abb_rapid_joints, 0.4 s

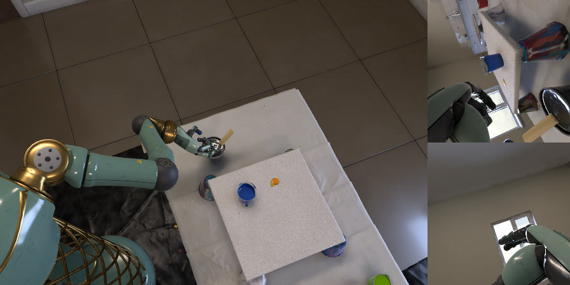R joints 144 87 39 133 24 -17 -46, 338 -94 484, -7 98 -18, 90 14 42, 81, tips 13 -10 103, 18 89 104, 3 89 105. L joints 67 20 -47 107 -3 108 -14, 279 485 158, 43 73 -53, -88 48 -5, 32, tips 12 -9 91, 13 -69 91, 5 -36 62. Torso joints 764. Camera 466 76 1112, -16 39 -91, 92 40 1
T_ROB_R: MoveAbsJ [144.2,87.4,38.6,133.2,24.0,-17.0,-46.4], vmax, fine, tool0;
T_ROB_R: g_MoveTo 80.6;
T_ROB_R: Set_thumb [12.6,-10.2,103.3];
T_ROB_R: Set_index [17.8,89.0,104.3];
T_ROB_R: Set_middle [3.4,89.5,105.3];
T_ROB_L: MoveAbsJ [67.3,20.2,-46.7,106.9,-3.4,107.9,-14.3], vmax, fine, tool0;
T_ROB_L: g_MoveTo 31.5;
T_ROB_L: Set_thumb [12.4,-8.6,90.9];
T_ROB_L: Set_index [12.9,-69.3,91.4];
T_ROB_L: Set_middle [5.4,-36.2,62.2];
Set_torso [763.9];

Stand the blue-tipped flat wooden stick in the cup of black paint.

T_ROB_L: MoveAbsJ [70.3,18.8,-49.3,114.7,-4.7,113.1,-13.5], vmax, fine, tool0;
T_ROB_L: Set_thumb [12.3,-8.4,90.8];
T_ROB_L: Set_index [12.9,-69.4,91.4];
T_ROB_L: Set_middle [5.4,-36.2,62.3];
